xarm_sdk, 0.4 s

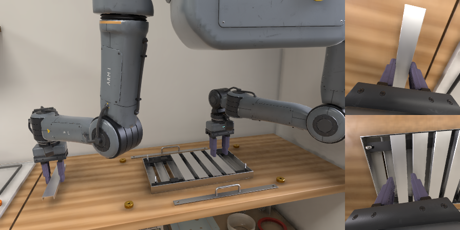R 366 -75 72, 0 0 -100, -16 99 0, 40. L 356 513 45, 0 0 -100, -5 100 0, 33. Base. Camera -473 260 458, 95 -18 -26, -19 -98 -3
right.set_servo_cartesian([365.7, -75.1, 72.1, 179.8, 0.1, -170.7])
right.set_gripper_position(365)
left.set_servo_cartesian([356.1, 513.5, 44.7, -179.9, 0.0, -177.4])
left.set_gripper_position(301)
base.move(0.0, 0.0, 0.0)

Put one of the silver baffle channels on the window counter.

right.set_servo_cartesian([381.4, -78.7, 72.4, 179.7, 0.2, -177.2])
left.set_servo_cartesian([355.9, 518.2, 29.4, -180.1, 0.1, -177.4])
left.set_gripper_position(213)
base.move(0.0, 0.1, 0.0)
